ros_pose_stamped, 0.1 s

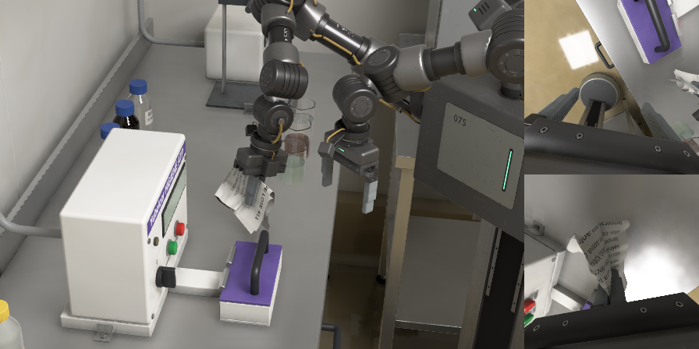R 494 -319 84, 24 -1 -97, -97 5 -24, 2. L 453 -61 219, 0 0 -100, 0 -100 0, 110. Camera 1494 998 1135, -53 -68 -51, -80 60 3
right_pose: {position: {x: 0.4942, y: -0.3195, z: 0.0843}, orientation: {x: -0.685, y: 0.719, z: -0.087, w: 0.083}}
right_gripper: {position: 0.0021}
left_pose: {position: {x: 0.4531, y: -0.0612, z: 0.2191}, orientation: {x: -1.000, y: 0.000, z: 0.001, w: 0.000}}
left_gripper: {position: 0.1100}

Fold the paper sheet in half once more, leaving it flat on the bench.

right_pose: {position: {x: 0.4942, y: -0.3182, z: 0.0828}, orientation: {x: -0.731, y: 0.661, z: -0.113, w: 0.126}}
right_gripper: {position: 0.0015}
left_pose: {position: {x: 0.4533, y: -0.0615, z: 0.2191}, orientation: {x: -1.000, y: 0.000, z: 0.000, w: 0.000}}
